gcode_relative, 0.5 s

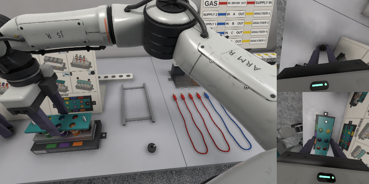R 460 90 111, 0 -1 -100, 94 -35 0, 67. L 587 303 16, 0 0 -100, 98 18 0, 29. Base. Head -25 43. Camera 145 -35 448, 67 -31 -68, -42 -91 0

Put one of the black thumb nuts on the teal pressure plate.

T1 G91 G1 X0.3 Y0.1 Z0.5 A0.1 B-0.1 C0.2 S69.8
T2 G91 G1 X0.0 Y0.1 Z0.1 A0.0 B0.0 C0.0 S0.0
